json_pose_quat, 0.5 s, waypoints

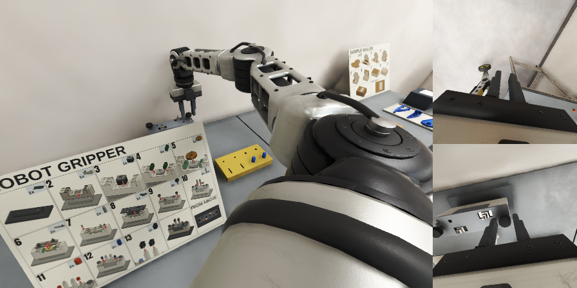R 532 -502 135, 0 0 -100, -43 -90 0, 33. L 379 500 232, -1 0 -100, 92 -40 -1, 18. Base. Head -55 41. Camera 88 -69 504, 43 -61 -66, -82 -57 0
{"right": {"position": [0.532, -0.502, 0.135], "rotation": [0.001, 0.975, -0.222, 0.000], "gripper": 0.033}, "left": {"position": [0.379, 0.500, 0.232], "rotation": [0.002, -0.836, -0.549, 0.003], "gripper": 0.018}, "base": [0.000, 0.000, 0.000], "head": [-0.959, 0.721]}

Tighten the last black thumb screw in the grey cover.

{"right": {"position": [0.531, -0.503, 0.135], "rotation": [0.000, 0.979, -0.204, -0.001], "gripper": 0.000}, "left": {"position": [0.379, 0.500, 0.233], "rotation": [0.002, -0.836, -0.549, 0.002]}}
